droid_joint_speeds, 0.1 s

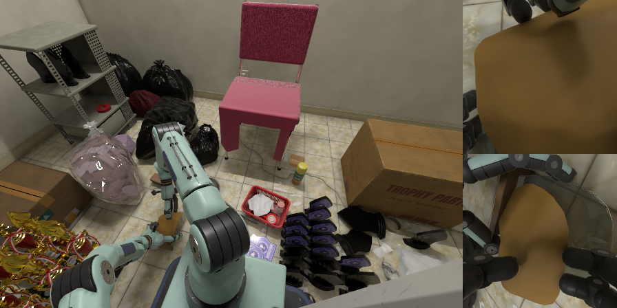R joints 43 69 -5 75 -12 66 2, 425 -437 93, -24 56 -79, 30 -73 -61, 42, tips 0 -33 159, 15 32 160, -15 31 160. L joints -43 107 -10 64 92 25 -58, 443 -367 28, -1 -59 -81, -100 4 -2, 133, tips 0 83 176, 15 -75 179, -15 -71 178. Torso joints 10. Camera -10 -76 1096, 17 -65 -74, -97 -26 0

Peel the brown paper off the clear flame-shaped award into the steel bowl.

[0.06, 0.05, 0.03, -0.24, -0.13, 0.55, -0.22, 0.72, 0.000, 0.000, 0.000, 0.000, 0.000, 0.000, 0.000, 0.000, 0.000, 0.00, 0.00, 0.00, 0.00, 0.00, -0.01, 0.00, 0.22, 0.000, 0.000, 0.000, 0.000, 0.000, 0.000, 0.000, 0.000, 0.000, 0.000]
